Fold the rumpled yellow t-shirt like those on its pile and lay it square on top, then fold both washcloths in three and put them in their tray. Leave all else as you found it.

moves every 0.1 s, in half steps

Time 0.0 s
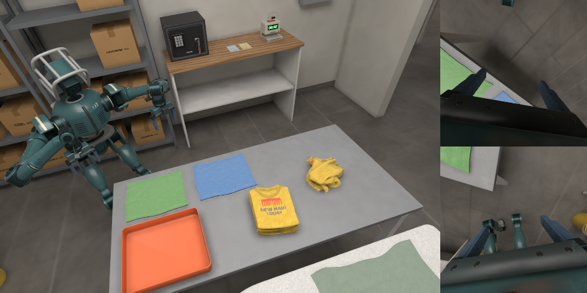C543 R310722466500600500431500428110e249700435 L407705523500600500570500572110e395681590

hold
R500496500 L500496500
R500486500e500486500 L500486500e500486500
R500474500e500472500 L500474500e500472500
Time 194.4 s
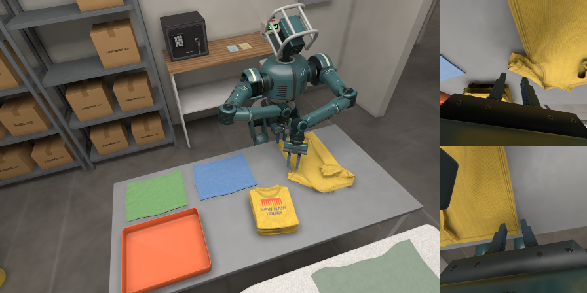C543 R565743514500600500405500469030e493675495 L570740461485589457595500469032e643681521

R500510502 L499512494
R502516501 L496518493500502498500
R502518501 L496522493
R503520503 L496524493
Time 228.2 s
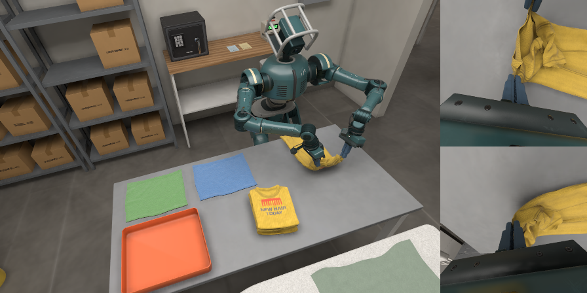C543 R599733458534594496472515595004e512682489 L633733469475594476467515593002e689686543

R494476520493502497500 L493478516493500497500
R494478518 L495482515494500499500
R494482518496500499500 L497484515496498499500
R495486513496500499500 L497486513496498499500
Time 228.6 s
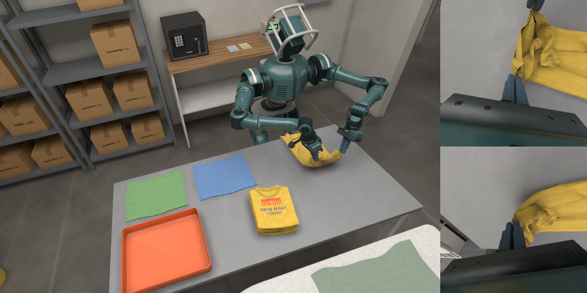C543 R598728462535593492473519594004e507680490 L631728473477593472467519592002e692684546

R496488509496500499500 L496490511496500499500
R497492505 L497496507
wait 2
L500500500
hold
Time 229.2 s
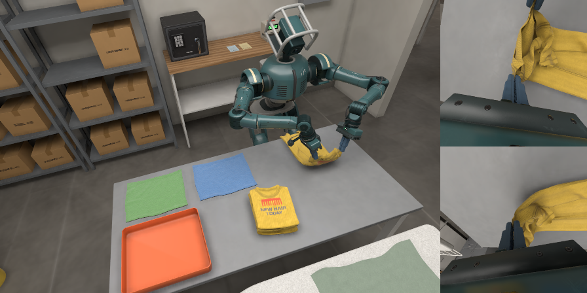C543 R597727463535593490473520594004e506679490 L631727474477593471467521592002e693684547

B497500500
B488500500
R500500502 B475500500
B462500500
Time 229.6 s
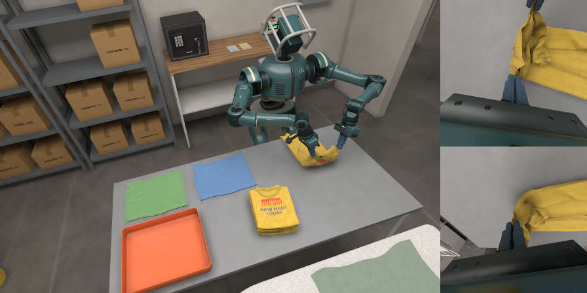C543 R595727470535593491473520594004e505679495 L629728481477593471467521592002e691684552

B452500501
B445500501
B440500501
B439500500
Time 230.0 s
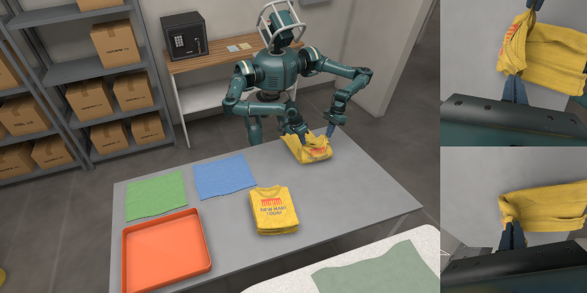C543 R589727495535593490473520594004e498679518 L622728505477593471467521592002e685684575

B441500500
B446500501
B454500501
B465500500
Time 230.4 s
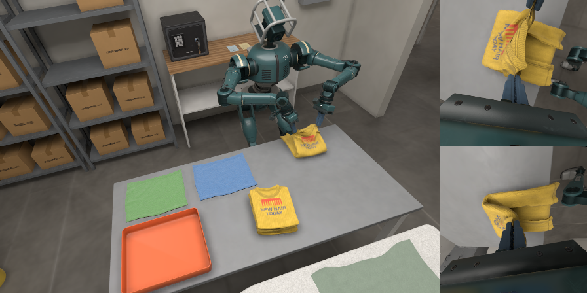C543 R582727517535593490472520594004e491679541 L616727528477593471467521592002e678684598

B477500500
B490500500
hold
hold
